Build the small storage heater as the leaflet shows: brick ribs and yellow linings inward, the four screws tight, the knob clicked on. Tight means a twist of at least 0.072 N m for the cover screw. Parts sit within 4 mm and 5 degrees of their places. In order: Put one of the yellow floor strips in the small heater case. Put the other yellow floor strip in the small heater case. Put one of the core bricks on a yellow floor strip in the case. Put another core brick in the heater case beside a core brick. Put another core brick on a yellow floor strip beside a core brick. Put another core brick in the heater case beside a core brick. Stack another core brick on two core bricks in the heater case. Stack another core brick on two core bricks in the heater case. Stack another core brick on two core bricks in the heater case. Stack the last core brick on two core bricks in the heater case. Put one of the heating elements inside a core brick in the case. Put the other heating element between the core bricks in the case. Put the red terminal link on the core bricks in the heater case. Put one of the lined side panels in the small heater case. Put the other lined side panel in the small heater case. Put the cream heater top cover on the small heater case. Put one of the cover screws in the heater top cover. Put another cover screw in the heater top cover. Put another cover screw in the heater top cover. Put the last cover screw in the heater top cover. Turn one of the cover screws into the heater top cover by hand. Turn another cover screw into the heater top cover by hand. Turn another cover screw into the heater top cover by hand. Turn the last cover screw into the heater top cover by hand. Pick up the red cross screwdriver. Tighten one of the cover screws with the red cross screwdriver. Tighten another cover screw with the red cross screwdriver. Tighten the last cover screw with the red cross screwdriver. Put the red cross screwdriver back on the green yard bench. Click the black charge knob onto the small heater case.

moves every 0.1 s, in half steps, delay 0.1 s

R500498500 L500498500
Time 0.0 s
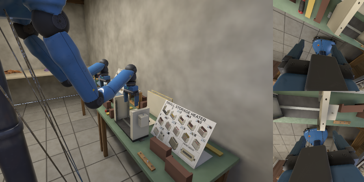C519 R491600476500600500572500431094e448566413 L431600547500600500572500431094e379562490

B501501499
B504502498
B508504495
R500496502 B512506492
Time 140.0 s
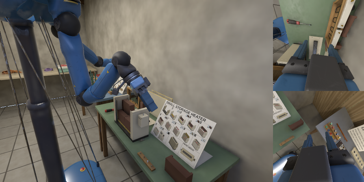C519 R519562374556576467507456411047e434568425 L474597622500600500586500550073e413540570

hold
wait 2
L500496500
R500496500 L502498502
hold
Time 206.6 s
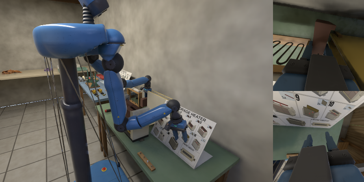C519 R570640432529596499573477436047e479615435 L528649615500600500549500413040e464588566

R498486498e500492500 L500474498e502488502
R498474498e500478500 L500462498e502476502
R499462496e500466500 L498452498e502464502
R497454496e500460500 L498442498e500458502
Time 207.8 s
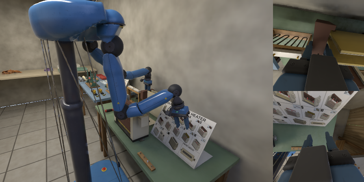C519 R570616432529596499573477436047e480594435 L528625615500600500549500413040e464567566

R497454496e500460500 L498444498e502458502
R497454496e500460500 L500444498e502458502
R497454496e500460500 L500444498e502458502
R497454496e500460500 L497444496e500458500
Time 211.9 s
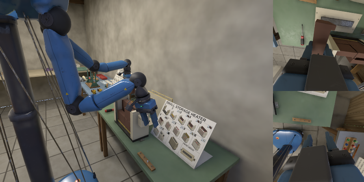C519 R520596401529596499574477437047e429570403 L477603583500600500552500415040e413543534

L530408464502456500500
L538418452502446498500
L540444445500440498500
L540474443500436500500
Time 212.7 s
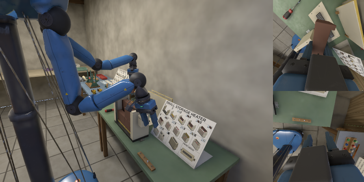C519 R520596401529596499574477437047e429570403 L492589564500600500598500481040e422540526

L531518439500436498500
L529520437500436500500
L525516440500440500500
L516508454500454500500
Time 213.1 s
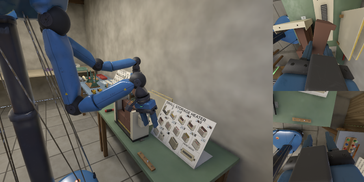C519 R520596401529596499574477437047e429570403 L500597551500600500595500531040e425539520

L508500470500470500500
L503490485500486500500
hold
hold
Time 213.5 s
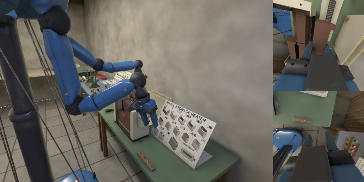C519 R520596401529596499574477437047e429570403 L503601544500600499584501554040e427539517

hold
hold
hold
hold
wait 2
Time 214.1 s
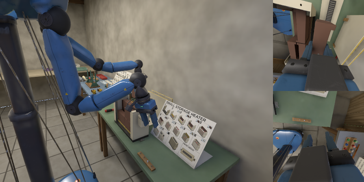C519 R520596401529596499574477437047e429570403 L502601544500600499584501554040e427539517

hold
hold
L495486497
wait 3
L484484489
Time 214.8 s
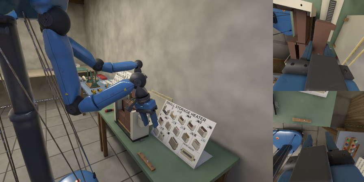C519 R520596401529596499574477437047e429570403 L502601544500600499584501554040e427539517

L467484478502500498500
L446486464
L430484452
L420484446
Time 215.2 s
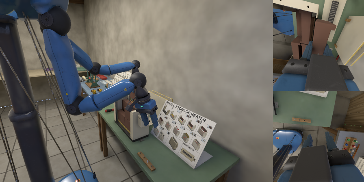C519 R520596401529596499574477437047e429570403 L496601540501600500584499554040e419547514

L420484446
L423488450
L430490456
L450498481502500500500
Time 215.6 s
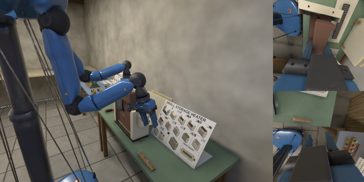C519 R520596401529596499574477437047e429570403 L478601528501600500584499554040e403560506

L471504506
L484500511500500500500
L487490505
L486486501
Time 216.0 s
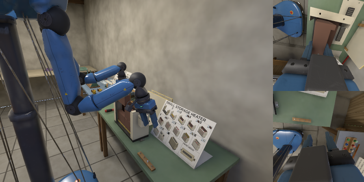C519 R520596401529596499574477437047e429570403 L471604527501600501584499553040e396563504

L485488499
L489494498
L491506498
L491524498
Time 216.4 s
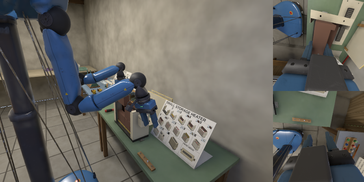C519 R520596400529596499574477437047e429570403 L469604528502600501585498553040e394564504

L491540498
L491550498
L491556498
L489552498
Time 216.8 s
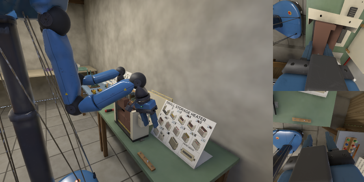C519 R520596401529596499574477437047e429570403 L469614528502600501585498552040e392565503

L489544498
L491528498
L491514498
hold
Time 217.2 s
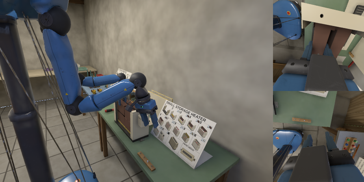C519 R520596401529596499574477437047e429570403 L470626528501600500585499552040e392565504

hold
hold
L491498498500498500515
L491498498500498500507
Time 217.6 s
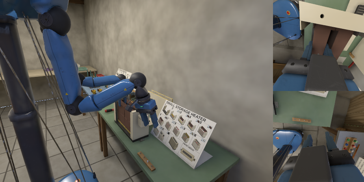C519 R520596401529596499574477437047e429570403 L470627528501600500585499552040e392565504

hold
hold
L498488498
L500470500
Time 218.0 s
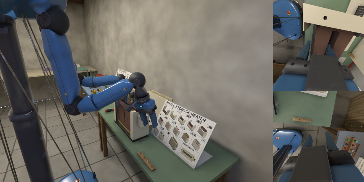C519 R519595400529596499574477437047e429570403 L468627528501600501585499553055e392565504

L500446500
L502424500502500500503
L504408499502500500510
L506400501500500498500
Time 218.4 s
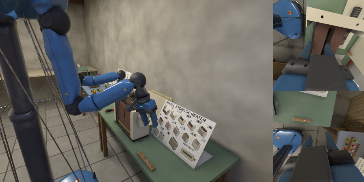C519 R520596401529596499574477437047e429570403 L469617528501600501585498553047e392565504

L507410503500500498513
L505432503
L502458502500500500500
L500480500
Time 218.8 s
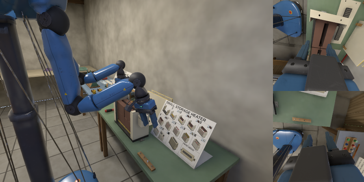C519 R520595400529596499574477437047e429570403 L470599528503600501585497553060e396563505

hold
hold
hold
hold
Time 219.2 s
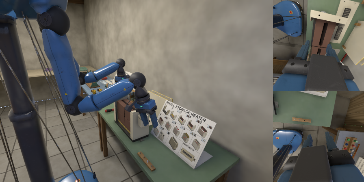C519 R520595400529596499574477437047e429570403 L470597528503600501585497553060e396563505

hold
L504498501
hold
hold
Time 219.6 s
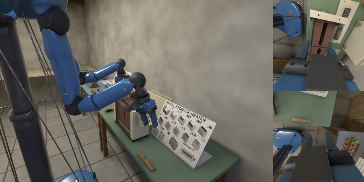C519 R520595400529596499574477437047e429570403 L471597528503600501585497553060e396563505

hold
hold
B503504500
B508509500
B513514499
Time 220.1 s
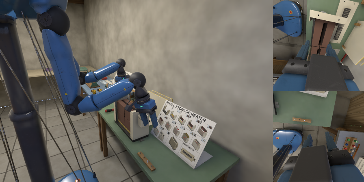C519 R520596401529596499574477437047e429570404 L471597529503600502585497553060e396563506

B518518499
B522523499
L502498508 B525527499
B528530498
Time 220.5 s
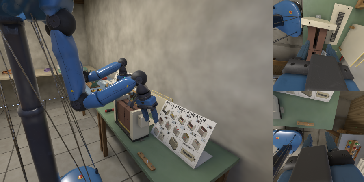C519 R522595413529596499574477436047e431570414 L473597541503600501585497553060e399563516

B531532498
B533535498
B535537499
B536538499
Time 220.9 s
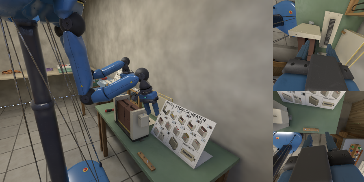C519 R526595432529596499573477436047e435570433 L478597561503600501585497552060e403563536

B537538498
B536537498
B535536498
L499494496 B533534498
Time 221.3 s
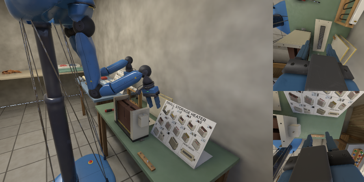C519 R531595455529596499573477436047e439570456 L483597584503600501585497552060e408563558

B530532498
B527529499
B524526499
B521522499
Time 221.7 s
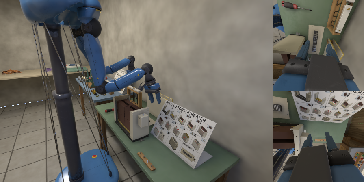C519 R534595473529596498573477435047e443570475 L488597602503600501586497551060e412563578

B517517499
B512512500
B507507500
hold
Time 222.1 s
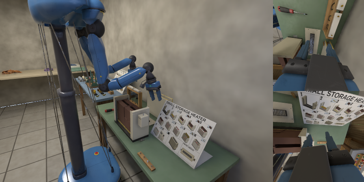C519 R536595483529596498573477435047e445570486 L490597612503600501586497551060e415563588

hold
hold
hold
hold
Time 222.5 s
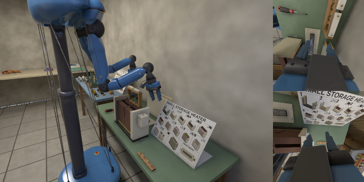C519 R536595482529596499573477435047e446570486 L490597611503600501586497551060e415563589

hold
hold
hold
hold
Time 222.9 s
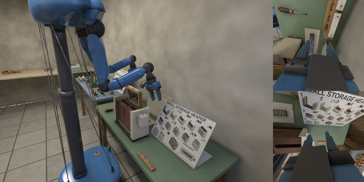C519 R536595482529596498573477435047e446570486 L490597611503600501586497551060e415563589

R500498498 L504506501496502499500
L510518508489504498500
L520536519478508494500
L532552528468510490500
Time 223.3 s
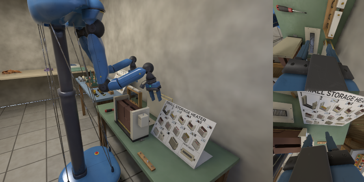C519 R536596482529596499573477435047e446570486 L492600612504600495587499549060e416562590

L538558538460506485500
L537558542457502480500
L529550545459494475500
L523538544463488475500
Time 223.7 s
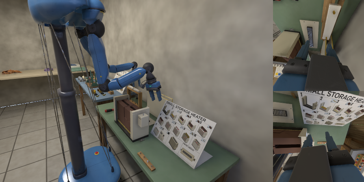C519 R536596482529596499573477435047e446570486 L499614620515593465589503546060e420558600

L515520536473488479500
L509508525485490485500
L503500514
L501496504
